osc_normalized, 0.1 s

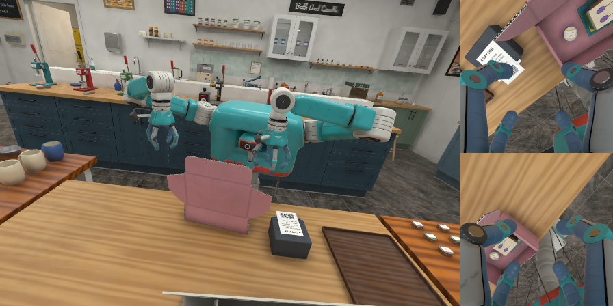R 401 -292 1086, 0 0 -100, -100 -1 0, 61, tips 0 -37 123, 37 0 123, 0 37 123, -37 0 123. L 381 97 1080, 0 0 -100, 22 -97 0, 72, tips 0 44 123, 41 0 123, 0 -42 123, -42 0 123. Base. Camera 1019 99 1387, -89 -20 -41, -26 96 9

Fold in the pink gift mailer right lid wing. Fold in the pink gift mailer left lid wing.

[0.038, 0.040, -0.012, 0.013, -0.004, 0.104, 0.06, 0.000, 0.000, 0.000, 0.000, 0.000, 0.000, 0.000, 0.000, 0.000, 0.000, 0.000, 0.000, 0.049, 0.020, -0.018, -0.001, -0.002, 0.105, 0.00, 0.000, 0.000, 0.000, -0.010, 0.000, 0.000, 0.000, 0.016, 0.000, 0.008, 0.000, 0.000, 0.000, 0.000, 0.000]
